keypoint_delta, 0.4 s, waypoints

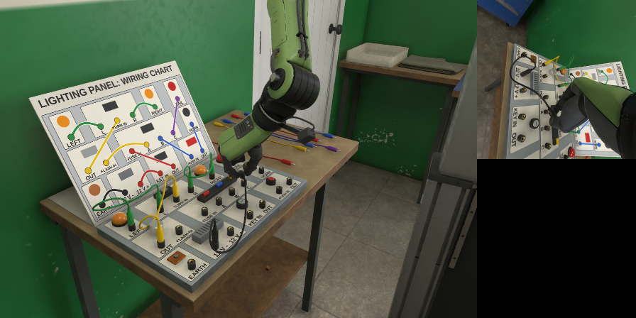R 10 381 662, 6 90 43, -97 15 -18, 1, tips 15 36 124, 16 58 125, 7 45 62, -10 43 56. Camera 1332, 0 47 88, 100 -1 0

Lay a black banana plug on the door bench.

R479460426474516469486513460t502512496i502489496m500500500r500500500
